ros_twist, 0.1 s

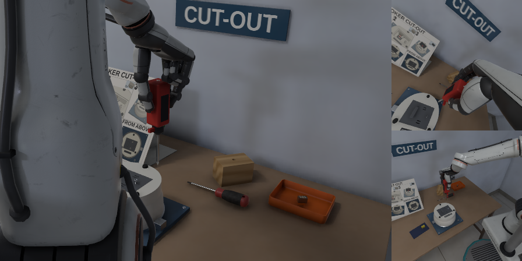R 457 393 312, 1 1 -100, 99 16 1, 36, tips 21 38 176, 33 95 178, 9 95 178, -14 61 80, -31 60 72. Base. Camera -40 -254 590, 64 66 -39, 73 -68 5

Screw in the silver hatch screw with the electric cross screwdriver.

twist: {linear: {x: -0.196, y: 0.002, z: 0.018}, angular: {x: 0.00, y: 0.00, z: 0.00}}
gripper: {position: 0.021}
thumb: {thumb_x: 0.000, thumb_y: 0.000, thumb_z: 0.000}
index: {index_x: 0.000, index_y: 0.000, index_z: 0.000}
middle: {middle_x: 0.000, middle_y: 0.000, middle_z: 0.000}
ring: {ring_x: 0.000, ring_y: 0.000, ring_z: 0.000}
little: {little_x: 0.000, little_y: 0.000, little_z: 0.000}
cmd_vel: {linear: {x: 0.000, y: 0.000}, angular: {z: 0.00}}
